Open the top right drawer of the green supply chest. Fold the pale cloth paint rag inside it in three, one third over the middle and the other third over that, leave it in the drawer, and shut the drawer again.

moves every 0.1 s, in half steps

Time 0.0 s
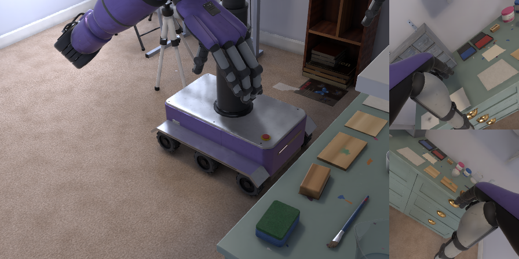C538 R511661511499600500576501435168t526482716i537682718m507683719r478684713l451681680e394658571 L650658568500600500424500565168t526519716i537318718m507317719r478316713l451319680e688605693

R497498502 L500498503
Ri499500500m500497500
R498498501i496500500m500466497r500482502l500496502
Ri493500499m501423474r501428488l503461511
Ri492500499m503406433r503397448l510407492
Ri494501499m503433425r504413407l513395443
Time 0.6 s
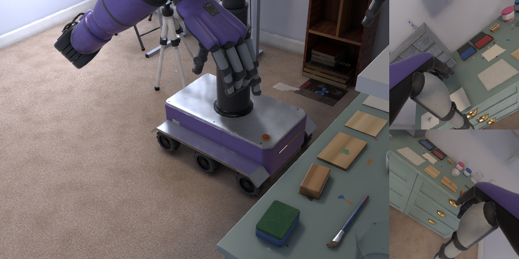C538 R511661511499600500576501435145t526482716i531682718m507623704r478632709l453655689e394658571 L650658569500600500424500565168t526519716i537318718m507317719r478316713l451319680e688605693

Rm503472447r504461420l509433421
Rl502482438
Rm501498489l500501477
Rm500500492r500500497l502500494
Rl501500497
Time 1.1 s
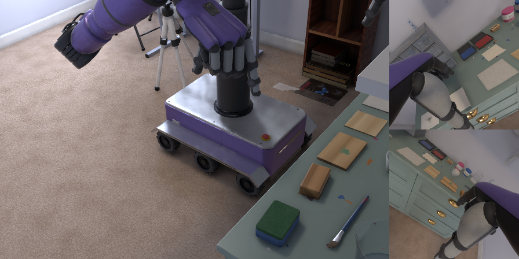C538 R511661511499600500576501435122t526481716i527683717m511576632r483570617l463567609e394658571 L650658569500600500424500565168t526519716i537318718m507317719r478316713l451319680e688605693

Rl501500497
Rt500502500i499493502l500502496
R503502500494494502500t500510501i499483502
R509508498486486505500t500513501i500482502
R510516497480480510500t500515501i500487500
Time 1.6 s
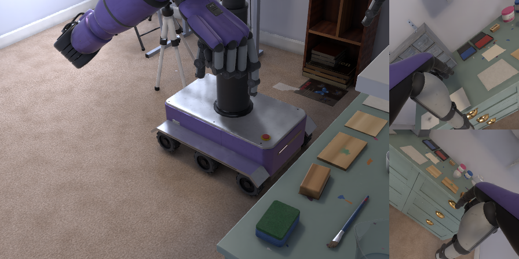C538 R512662510497600494580499440101t526493717i526665720m511576630r483570616l463568605e394657571 L650658569500600500424500565168t526519716i537318718m507317719r478316713l451319680e688605693

R510520497478478511500t500514501i500489500
R511522494478476511500t500513500i500488500
R512524493478476511500t500512500i500488500
R512526493476476511500t500511500i500488500
R514528492474474512500t500511500i500488500
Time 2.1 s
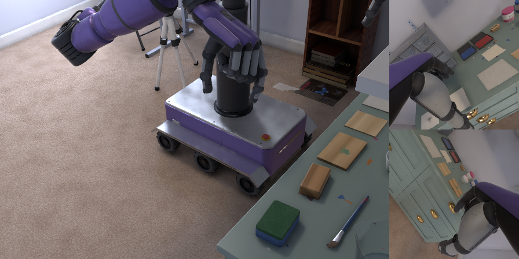C538 R516669506488595472591500459073t526512718i526646719m511576630r483570616l463568604e392656572 L650658569500600500424500565168t526519716i537318718m507317719r478316713l451319680e688605693

R514534492472474513500t500510500i500488500
R516536491472472513500t500510500i500488500
R516538491471472515500t500510500i500488495
R516538488471472515500t500510500i500488488
R516540488471472515500t500510499i502488481
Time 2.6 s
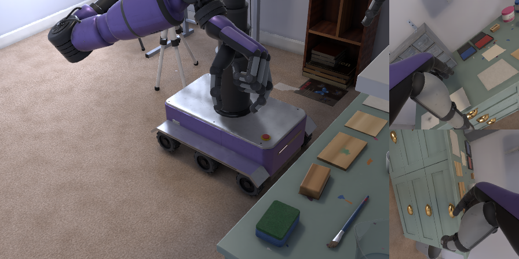C538 R520678500483582445598508482046t526528718i527625711m511576630r483570616l463568604e389654574 L650658569500600500424500565168t526519716i537318718m507317719r478316713l451319680e688605693

R516540488469470516500t500510492i503489484e491476494
R514542489469470519500t500510487i501497491
R513542488469470519500t501508486i501497497
R515542486469470519500
R515542486469470519500t501504491i500498500
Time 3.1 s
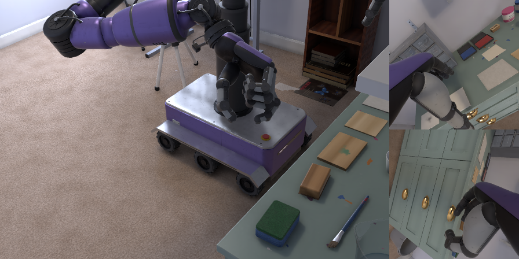C538 R525688494486559420597525502029t527542702i529617698m511576630r483570616l463568604e386649575 L650658569500600500424500565168t526519716i537318718m507317719r478316713l451319680e688605693

R515540484468472521500t501503493
R514540482468472521500t501504495
R516540481468470521500t501503498
R514540479470470523500t500501503i500497499r500501499
R516536478470472523500t500498503i500499500
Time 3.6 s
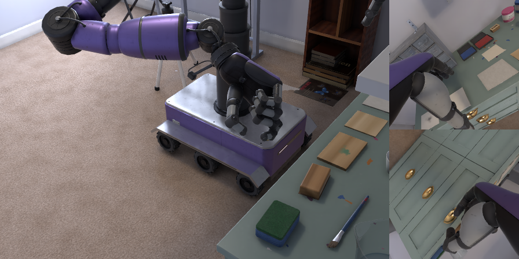C538 R530696487496529404587549511024t528545697i529616698m511576629r483570616l463568604e386645572 L650658569500600500424500565168t526519716i537318718m507317719r478316713l451319680e688605693

R516534475470472523500t500501500i500498499
R516534475471474525500t501507496i501494498m500501496r500501496l500501496
R517532472469474526500t501503498i500501500m500501501r500500501l501500500
R515530471471474527500t500501499r500500501l500500501
R514528472472476526500i499503501m500500503
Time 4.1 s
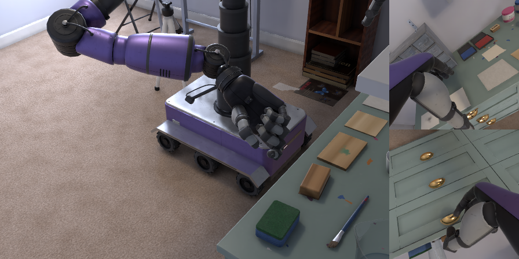C538 R536703479512500401570571508022t529548696i529617698m511576630r483571615l463569604e391645566 L650658569500600500424500565168t526519716i537318718m507317719r478316713l451319680e688605693

R514524472474476525500
R512522473474476525500
R511520474475478527500
R509518476475480527500
R507514477474482525500
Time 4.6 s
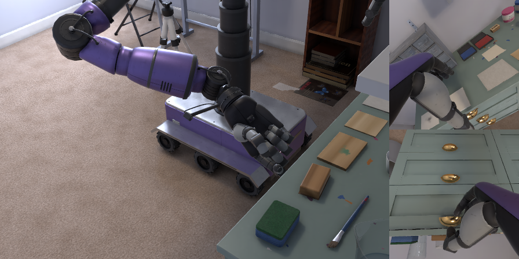C538 R541706472529480406553585498022t529548695i529617698m511576630r483571615l462569604e395647563 L650658569500600500424500565168t526519716i537318718m507317719r478316713l451319680e688605693

R507514480477482525500
R504514482477484525500
R502510483477486525500
R502510486478488524500
R500506487478488521500
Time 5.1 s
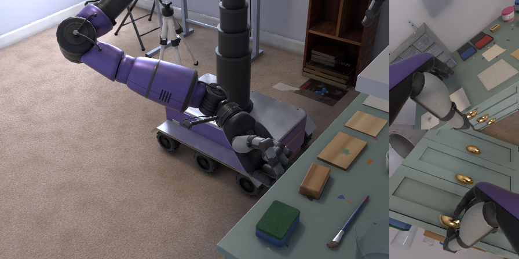C538 R545709468548465419532592480022t529548695i529617698m511576630r483571615l462569604e397649562 L650658569500600500424500565168t526519716i537318718m507317719r478316713l451319680e688605693

R499506488480490520500
R497506492482490519500
R496502495488494514500
hold
hold
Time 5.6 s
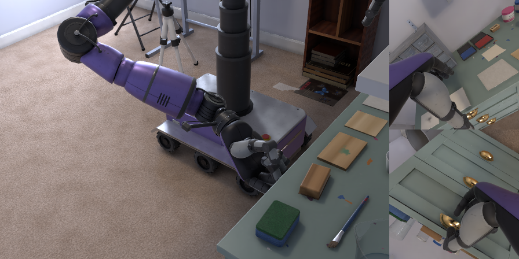C538 R546710466557462427523592470022t529548695i529617698m511576630r483571615l462569604e398649561 L650658569500600500424500565168t526519716i537318718m507317719r478316713l451319680e688605693

hold
hold
R496498501500500500500
Re514510492
Re518498481
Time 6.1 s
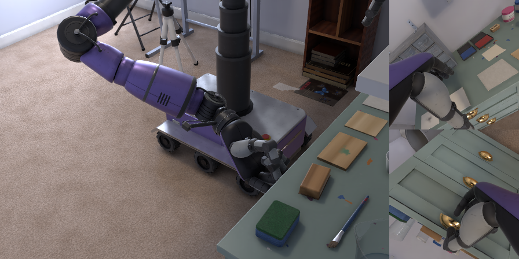C538 R546710467557462427523593470022t529548695i529617698m511576630r483571615l462569604e398648560 L650658569500600500424500565168t526519716i537318718m507317719r478316713l451319680e688605693

R497498500e522490473
Re524486469
Re523486470
Re522488473
Re522490476
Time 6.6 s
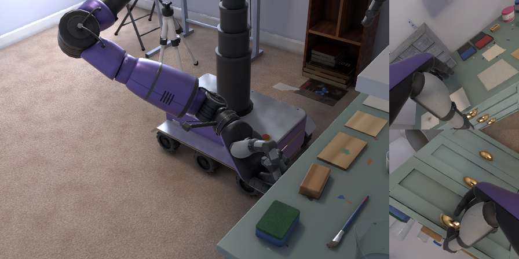C538 R545710466556462427524592470022t529548695i529617698m511576630r483571615l462569604e402640553 L650658569500600500424500565168t526519716i537318718m507317719r478316713l451319680e688605693

Re522492479
Re521496482
Re518498484
hold
hold
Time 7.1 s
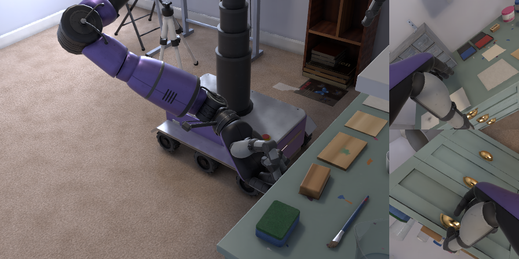C538 R545710466557462427523593470022t529548695i529617698m511576630r483571615l462569604e405634548 L650658569500600500424500565168t526519716i537318718m507317719r478316713l451319680e688605693

hold
hold
hold
R510498490
R523496480
R526494475
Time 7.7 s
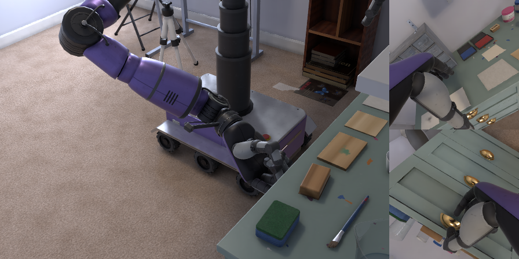C538 R548710464556462427523592470022t529548695i529617698m511576630r483571615l462569604e406637548 L650658569500600500424500565168t526519716i537318718m507317719r478316713l451319680e688605693

R521496482
R510498490
R502498499
hold
hold
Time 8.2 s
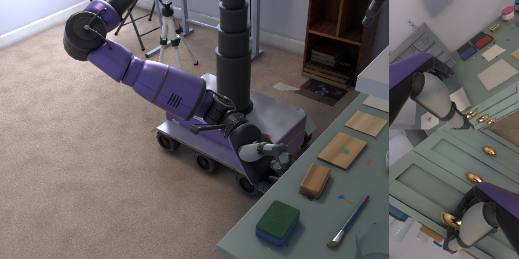C538 R551710461556462427523593470022t529548695i529617698m511576630r483571615l462569604e407640548 L650658569500600500424500565168t526519716i537318718m507317719r478316713l451319680e688605693

hold
hold
R496498501
R494498502
hold
hold
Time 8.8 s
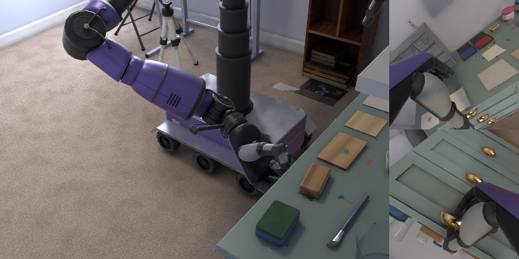C538 R551710461557462427523593470022t529548695i529617698m511576630r483571615l462569604e407639548 L650658569500600500424500565168t526519716i537318718m507317719r478316713l451319680e688605693

hold
R500498500
R503498498
R504498495
R505496494
R507496492
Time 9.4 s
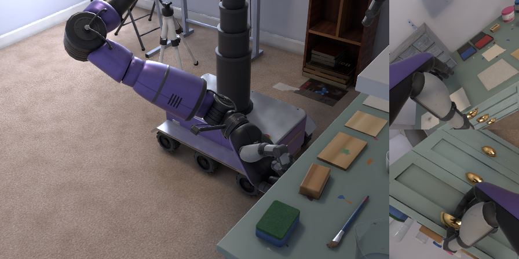C538 R552710461557463426523593471021t529548695i529615697m511576630r483571615l462569604e408640548 L650658569500600500424500565168t526519716i537318718m507317719r478316713l451319680e688605693

R498496501
hold
Ri500502501
R497496500
hold
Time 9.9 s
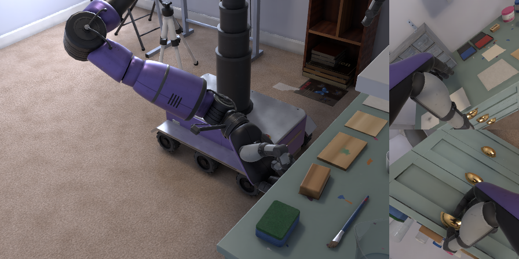C538 R552710461557463426523593471022t529548695i529616698m511576630r483571615l462569604e407640548 L650658569500600500424500565168t526519716i537318718m507317719r478316713l451319680e688605693

L500498503
R497494500
R494484499497500500500
R493476498
R493472498i499501500
R496474501i499500500
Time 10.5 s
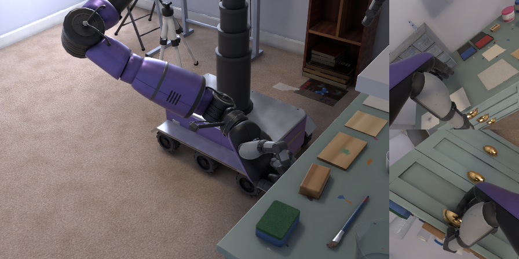C538 R551706461557462427523593470023t529548695i529617698m511576630r483571615l462569604e407636547 L650658569500600500424500565168t526519716i537318718m507317719r478316713l451319680e688605693

R497478500
R495482504i500499500
R487488510
R477492520
R468496527i501496498
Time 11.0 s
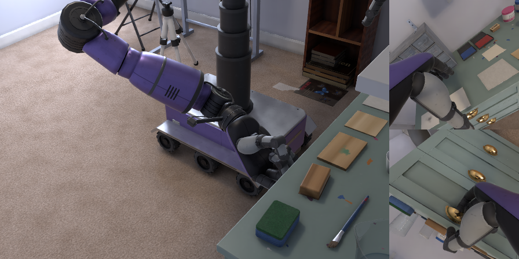C538 R550702462557462427523593470026t529548695i528623700m511576630r483571615l462569604e406631546 L650658569500600500424500565168t526519716i537318718m507317719r478316713l451319680e688605693

R457500535i501492497
R440504550501496502500i502488495
R426502561500492503500i502486494
R416500568500490503500i502488495
R414498568498490501500i502489496
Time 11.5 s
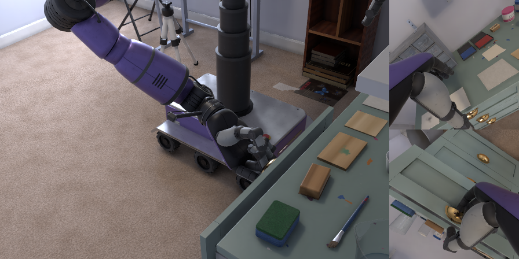C538 R535703474561463430525593473023t529548695i529619698m511576630r483571615l462569604e403610544 L650658569500600500424500565168t526519716i537318718m507317719r478316713l451319680e688605693

R414498568497490500500
R415498570494490499500
R413498571493490498500i501490496
R413498571493490498500
R415498570495490496500
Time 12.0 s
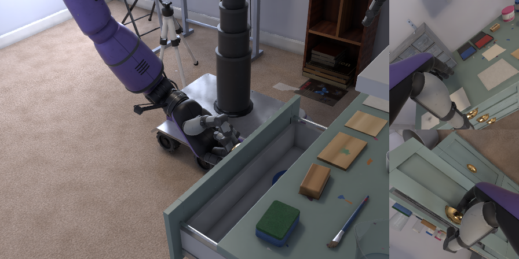C538 R513703493569464437527593476023t529548695i529617698m511576630r483571615l462569604e409589540 L650658569500600500424499565168t526519716i537318718m507317719r478316713l451319680e688605693

R415498570495490496500
R416498568495490496500
R419500566494490495500
R429500559494490495500i501489495
R442500549494490495500
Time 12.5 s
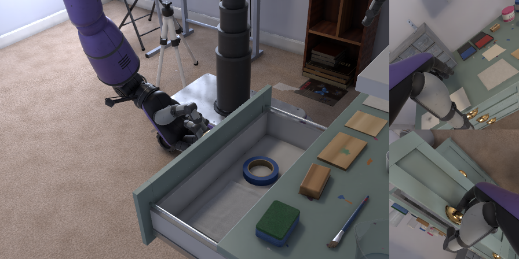C538 R492703510575465444528594479023t529548695i529617699m511576630r483571615l462569604e412583539 L650658569500600500424500565168t526519716i537318718m507317719r478316713l451319680e688605693

R457500535495492494500i501489494
R471502525495494494500
R487518512i501489493
R494532505i501489493
R492538506
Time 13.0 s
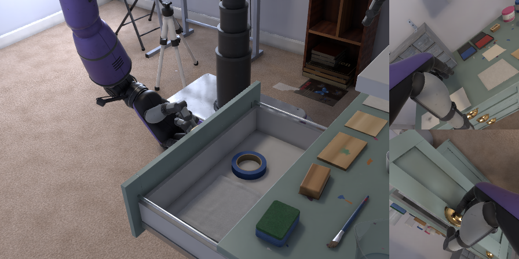C538 R486706515576464446529593478019t529548695i530609695m511576630r483571615l462569604e409587540 L650658569500600500424500565168t526519716i537318718m507317719r478316713l451319680e688605693

R486536508i499498498
R490520507i499500499
Ri498506503
Ri498508504
hold
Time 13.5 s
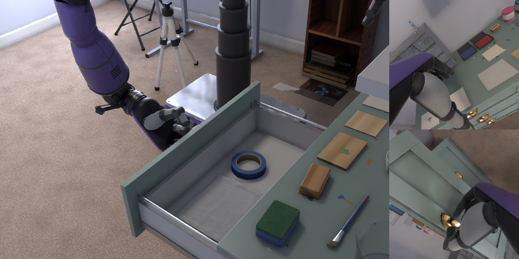C538 R485711517576462448531592478020t529548695i530611695m511576630r483571615l462569604e406594541 L650658569500600500424500565168t526519716i537318718m507317719r478316713l451319680e688605693

Ri499503502
R498498501t500497500
R488494504504502502500t500506500i500496500
R472488506508504507500t501507500i501495500
R460480507518510507500i501495500
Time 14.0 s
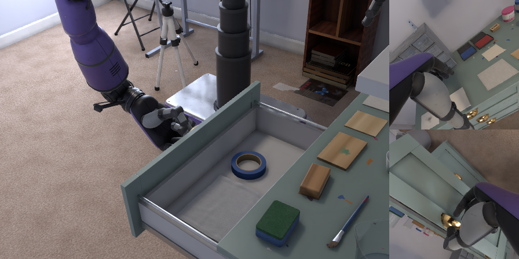C538 R482710517576465445528594480017t529552695i529613698m511576630r483571615l462569604e408590540 L650658569500600500424500565168t526519716i537318718m507317719r478316713l451319680e688605693

R456474508527516499500t500499500i500499500
R458466504537524489500t500504499i500494498m500500497r500500498l501500498
R459456496544532482500t500501500i500498500m500500501r500499500l501500500
R465448487546536475500t501504499i501494498m500500499r500500499l501500499
R473444481544538469500t501509497i502489496m500500496r500501495l500501496e561404494
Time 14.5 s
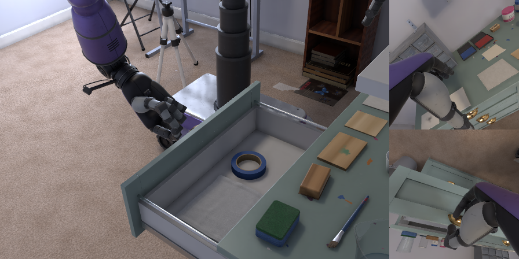C538 R470702514558485420535593508011t530555695i530609697m511576629r483570615l463569604e421567537 L650658569500600500424500565168t526519716i537318718m507317719r478316713l451319680e688605693

R479446473543540460500t500501500i500498499m500501500r500501500l501500500
R487450467538540451500t499497501i499504502m500500503r500500502l500499502
R495454456532538443500l500499503
R496458448526538435500
R508460441521538429500e470494520
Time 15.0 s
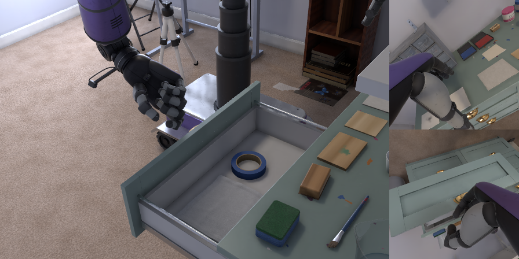C538 R465690503521502402577562518011t529555695i530609698m511576630r483571615l462568604e428549540 L650658569500600500424500565168t526519716i537318718m507317719r478316713l451319680e688605693

R525462436517538427500
R545466436516536425500
R559476443514536422500
R561484451514536422500
R556486455514536422500
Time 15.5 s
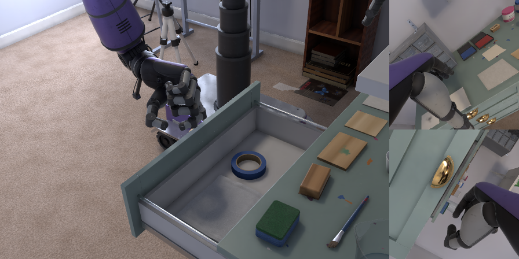C538 R474684487490518402599496490012t529555695i530609698m511576630r483571615l462568604e415554546 L650658569500600500424500565168t526519716i537318718m507317719r478316713l451319680e688606693

R548484454512536423500e447586500
R541482454512538423500e459590496
R535488456515538424500e465590497
R532494463516538425500e468592497
R531502471519536426500
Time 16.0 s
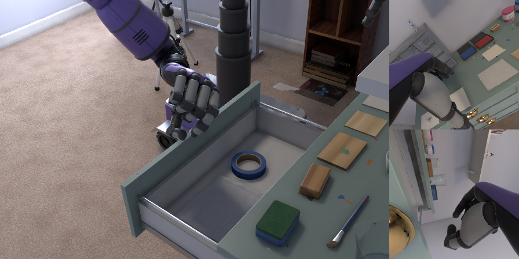C538 R484684475476547415563441450012t529555695i530609698m511576630r483571615l462568604e404571547 L650658569500600500424500565168t526519716i537318718m507317719r478316713l451319680e688605693

R530514480522536426500
R532524489526538428500
R536534498529538433500
R540542507533538440500
R548550514535538446500
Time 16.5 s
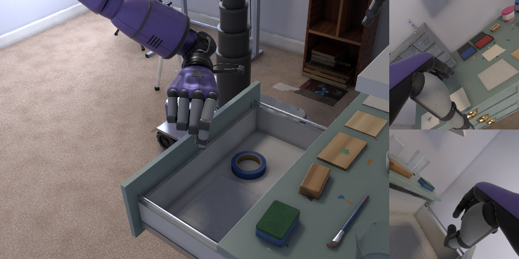C538 R493694474490580440496440420012t529555695i530609698m511576630r483571615l462568604e401586546 L650658569500600500424500565168t526519716i537318718m507317719r478316713l451319680e688605693

R556558521538538454500
R561566524539538463500
R565568526538538471500
R563568527535536476500
R558564527531532481500
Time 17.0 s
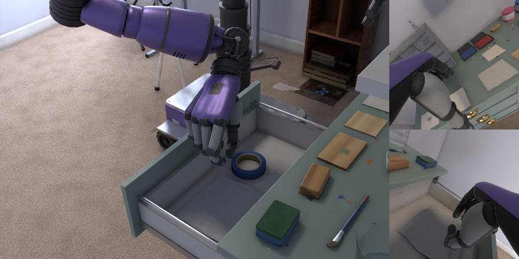C538 R510713482504596473449479416012t529555695i530609698m511576630r483571615l462568604e408611540 L650658569500600500424500565168t526519716i537318718m507317719r478316713l451319680e689605693

R548558524524528485500
R539548518518520494500
R532540513512510503500
R526530508509502508500
R519522508506500508500
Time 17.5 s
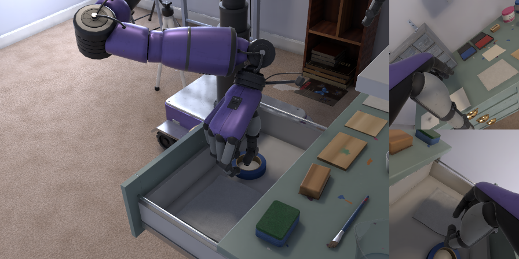C538 R520726488504599490435495424012t529555695i530609698m511576630r483571615l462568604e421632536 L650658569500600500424500565168t526519716i537318718m507317719r478316713l451319680e688605693

R511512504
hold
hold
R498500501
R509514496498500501500
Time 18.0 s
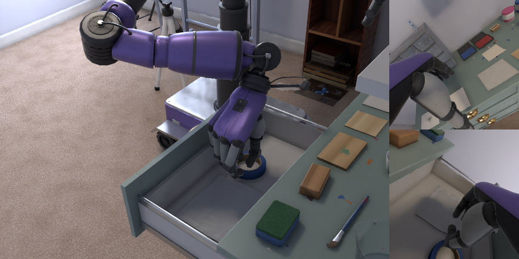C538 R522728488502600491435494424012t529555695i530609698m511576630r483571615l462568604e423636536 L650658569500600500424500565168t526519716i537318718m507317719r478316713l451319680e688605693

R522530489497500502500
R532544483495502504500
R535546483495502504500
R529540488494500502500e558554497
R520532493
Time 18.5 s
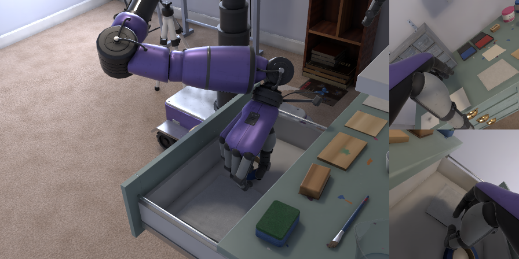C538 R529738484498599489435490425012t529555695i530609698m511576630r483571615l462568604e434648536 L650658569500600500424500565168t526519716i537318718m507317719r478316713l451319680e688606693

R509528498
R502522499496500498500
R498520501
R498518501
R498512501
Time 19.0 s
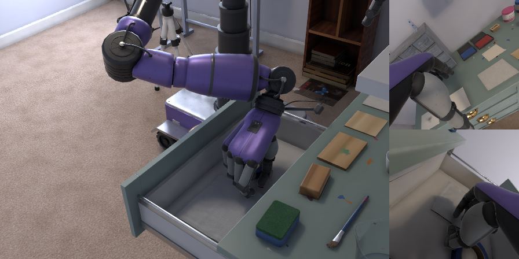C538 R531745484499599487435489425012t529555695i530609698m511576630r483571615l462568604e436652536 L650658569500600500424500565168t526519716i537318718m507317719r478316713l451319680e688605693

hold
hold
hold
hold
R498500501
R498502501
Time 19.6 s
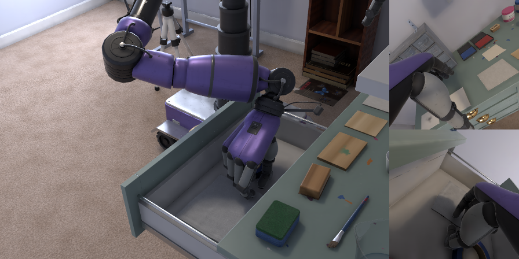C538 R531746484499599487435489425012t529555695i530609698m511576630r483571615l462568604e436652537 L650658569500600500424500565168t526519716i537318718m507317719r478316713l451319680e688605693

R498504501
R497504500
R497504500
Rt501500501
hold
hold
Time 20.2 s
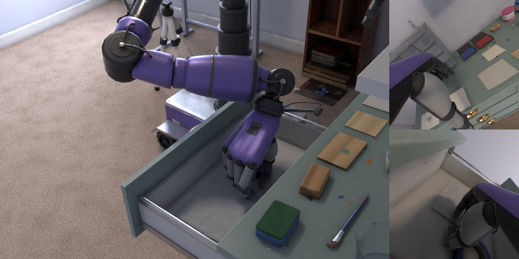C538 R531746484499599487435490425012t529555695i530609698m511576630r483571615l462568604e436652537 L650658569500600500424500565168t526519716i537318718m507317719r478316713l451319680e688606693

Rt501500501
hold
Rt500504501i500496500
R496504498i500495500
R494504495t500504500
R492504493t500503500i501495500
R492502496i501495500
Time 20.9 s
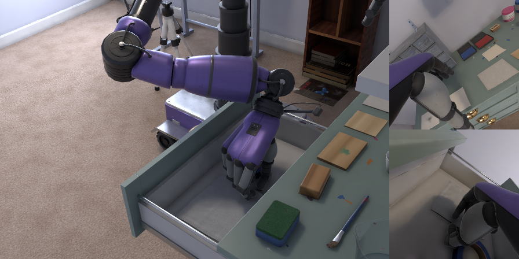C538 R530746483499599487435490425005t529559695i530604698m511576630r483571615l462568604e435652537 L650658569500600500424500565168t526519716i537318718m507317719r478316713l451319680e688606693

R492502496i500495500
R494502495t500502500i500495500
R494502495t500503500i500496500
R495502496t500503501i501496501
R496502498t500503501i501496501
